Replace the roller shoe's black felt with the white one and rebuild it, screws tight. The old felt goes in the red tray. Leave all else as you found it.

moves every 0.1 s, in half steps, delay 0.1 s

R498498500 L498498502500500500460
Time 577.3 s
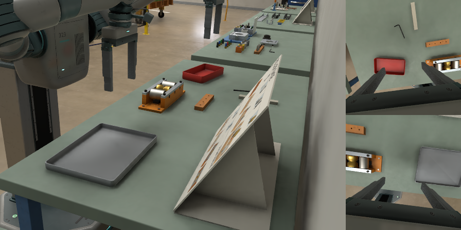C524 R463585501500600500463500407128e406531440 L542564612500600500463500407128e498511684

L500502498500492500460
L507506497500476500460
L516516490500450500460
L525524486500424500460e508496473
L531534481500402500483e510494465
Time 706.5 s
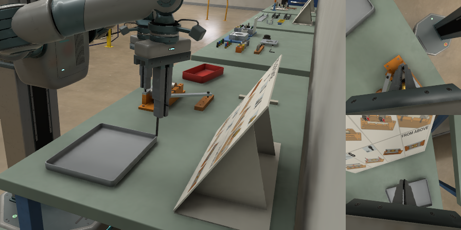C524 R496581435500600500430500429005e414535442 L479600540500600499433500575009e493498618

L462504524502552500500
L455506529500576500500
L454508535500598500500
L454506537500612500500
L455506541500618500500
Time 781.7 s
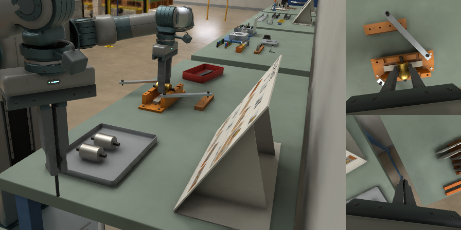C524 R455581371500600500418500443005e376535393 L496608555500600500463500407037e510552638

L498506500
L498502500
hold
hold
L496500499500500500510
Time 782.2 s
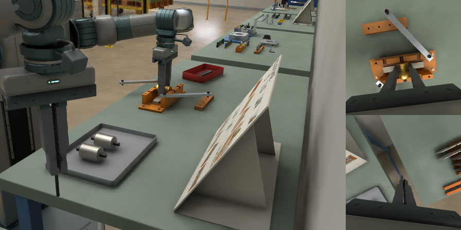C524 R455580371500600500418500443005e376535393 L496610555500600500463500407037e510553638

L496500499500500500505
hold
hold
hold
hold
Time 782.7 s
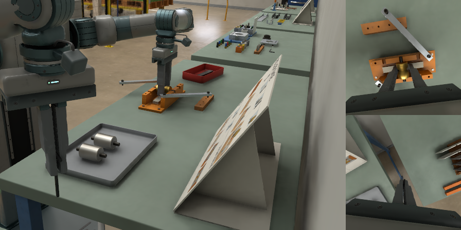C524 R455581371500600500418500443005e376535393 L496610555500600500463500407042e510553638

L500490502
L500478502
L498458500
L497444495e502472488
L491438480e507462471
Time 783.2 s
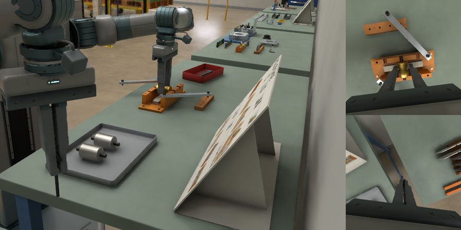C524 R455581371500600500418500443005e376535393 L496605555500600500463500407042e510550638

L482440459
L469458426
L459478398
L451494377e531470355
L448502368500498500503e523472346
